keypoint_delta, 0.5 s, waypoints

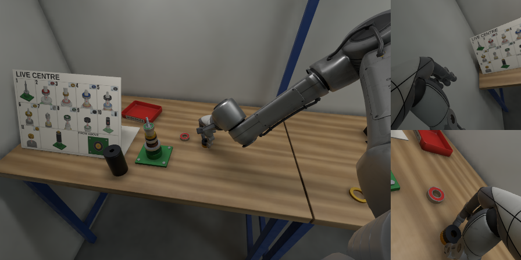R 43 532 535, 0 100 0, -34 0 94, 19, tips 15 26 134, 16 74 136, 7 49 67, -11 47 60. L -630 57 117, 0 100 0, 34 0 -94, 104, tips 9 10 133, 25 -112 135, 7 -113 135, -11 -113 131. Base. Head -20 41. Camera 558, 0 66 75, 100 0 0

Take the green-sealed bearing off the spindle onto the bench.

R496470496504500487493500515t499490500i500512500m500499511r500497510 L501500500499499500499499500 B500500500
